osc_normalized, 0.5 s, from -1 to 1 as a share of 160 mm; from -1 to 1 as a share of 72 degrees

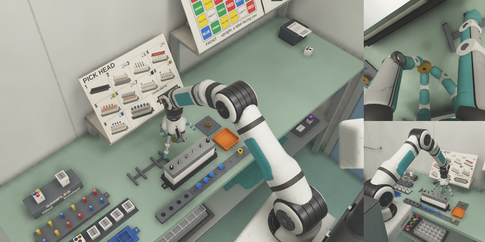R 660 -133 72, 0 0 -100, 100 2 0, 20, tips 0 -17 145, 95 -31 143, 11 15 146, -10 15 146, -96 -31 142. Camera -5 597 1409, 41 -48 -78, -76 -65 0

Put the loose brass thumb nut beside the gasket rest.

[-0.002, 0.000, -0.298, 0.003, 0.002, -0.046, 0.75, 0.000, -0.078, 0.039, -0.024, 0.008, 0.021, 0.040, 0.050, 0.031, -0.049, 0.065, 0.046, 0.000, 0.000, 0.000]
